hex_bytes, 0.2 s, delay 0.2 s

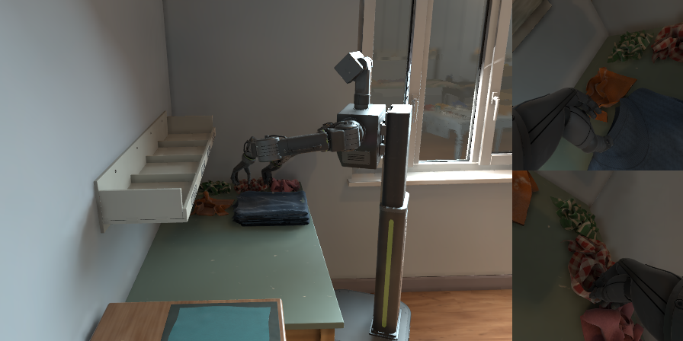R 40 813 2281, 0 100 0, -72 0 70, 0, tips 13 40 104, 19 44 106, 4 39 106, -10 39 103, -23 40 92. L -78 709 2010, 13 99 -5, 92 -14 -37, 40, tips 12 -13 104, 17 -65 105, 4 -65 105, -10 -67 102, -23 -68 92. Base. Camera 867, -1 31 95, 100 2 0

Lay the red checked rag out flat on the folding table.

8067F07EF800800800FFF80080080080080080080080080080080080080080080080080080080080080080D800800800800800800800800800800800800800800800800800800
